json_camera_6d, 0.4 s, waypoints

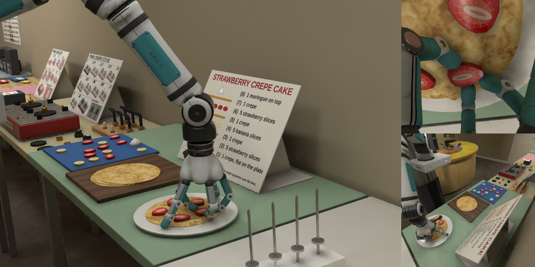R 9 188 1332, 6 96 26, 82 10 -56, 29, tips 0 -26 132, 105 -35 136, 12 17 132, -12 17 133, -106 -34 136. Base. Camera 544, -6 -96 -26
{"arm": {"position": [0.009, 0.188, 1.332], "rotation": [0.567, -0.245, 0.787, 0.822, 0.104, -0.560], "gripper": 0.029, "thumb": [0.000, -0.026, 0.132], "index": [0.105, -0.035, 0.136], "middle": [0.012, 0.017, 0.132], "ring": [-0.012, 0.017, 0.133], "little": [-0.106, -0.034, 0.136]}, "base": [0.000, 0.000, 0.000]}

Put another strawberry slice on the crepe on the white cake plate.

{"arm": {"position": [0.007, 0.188, 1.334], "rotation": [0.567, -0.245, 0.786, 0.822, 0.104, -0.560], "gripper": 0.026, "thumb": [0.000, -0.024, 0.132], "index": [0.105, -0.035, 0.136], "middle": [0.012, 0.017, 0.132], "ring": [-0.012, 0.016, 0.131], "little": [-0.108, -0.035, 0.133]}, "base": [0.000, 0.000, 0.000]}
